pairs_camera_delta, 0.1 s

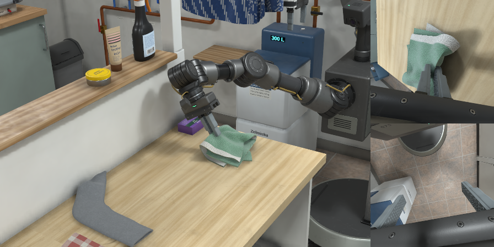R 453 -407 2292, 4 89 44, -57 39 -73, 110. L 93 29 1767, 48 87 12, -70 30 65, 8. Camera 879, -4 -90 -44

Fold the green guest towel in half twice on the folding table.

R: position x=+0 y=+0 z=+0 | L: position x=-13 y=+5 z=+15 rotation rx=+2.6 ry=-1.3 rz=+3.4 grip=-3
